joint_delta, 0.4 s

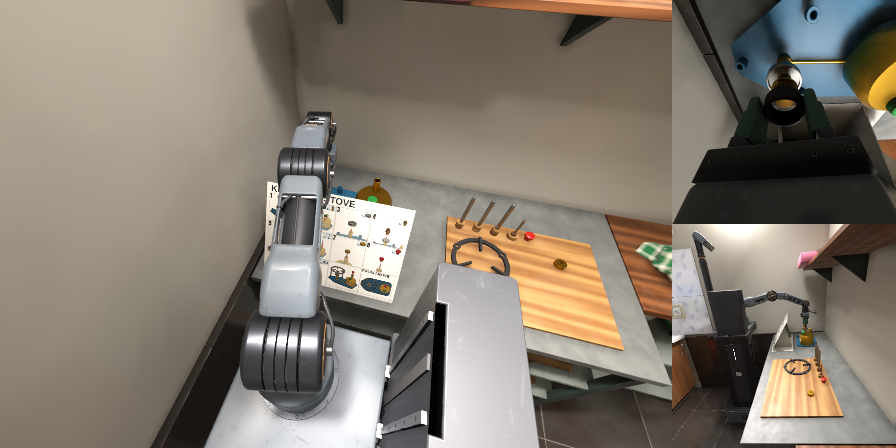R joints 77 69 44 0 67 5, 198 -613 168, 0 0 -100, -99 -14 0, 46. Torso joints 595. Base. Head -75 52. Camera -41 94 836, 16 -59 -79, -97 -26 0

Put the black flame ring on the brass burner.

R500500503500497500497 B500500500 E500500
